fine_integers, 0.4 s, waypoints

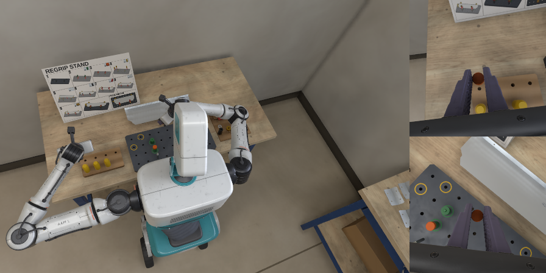R 465 -24 133, 35 24 -91, 57 -82 1, 21. L 406 377 153, 57 4 -82, 7 -100 0, 21. Base. Camera -252 174 1328, 42 -28 -87, -31 -94 15
46461,-2380,13298,-28173,-8793,-6301,2091,40566,37697,15333,-29771,-1095,-9289,2084,0,0,0

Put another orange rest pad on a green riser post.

46440,-2355,13305,-28187,-8797,-6295,0,40537,37711,15356,-29762,-1092,-9331,0,-1,-1,-1992
